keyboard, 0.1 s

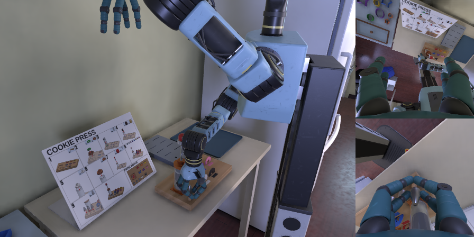R 67 667 808, 0 100 0, -95 0 -30, 0, tips 19 -9 128, 19 4 127, -19 17 131, -19 -16 131. L -150 80 788, 0 100 0, 30 0 95, 112, tips 19 66 131, 19 -66 131, -19 -66 131, -19 66 131. Base. Camera 745, 1 41 91, 100 -2 0

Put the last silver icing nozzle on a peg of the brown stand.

R> d1 f4 i1
